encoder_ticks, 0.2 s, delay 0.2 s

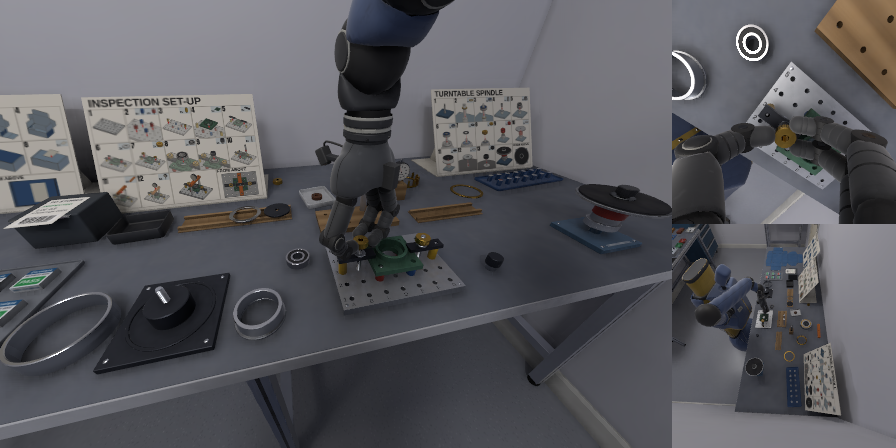R joints 150 31 -107 136 -61 46 -115, 437 -63 71, 0 0 -100, 70 -71 0, 15, tips 0 -21 159, 15 16 160, -15 18 160. Torso joints 284. Base. Head -3 34. Camera 142 -8 318, 83 -4 -56, -5 -100 0
3760,2396,829,3593,1356,2571,740,15,0,-21,159,15,16,160,-15,18,160,284,0,0,2048,2014,2435

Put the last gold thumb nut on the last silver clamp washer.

3758,2397,828,3597,1357,2567,742,1,0,-17,156,15,13,159,-15,13,158,284,0,0,2048,2013,2435
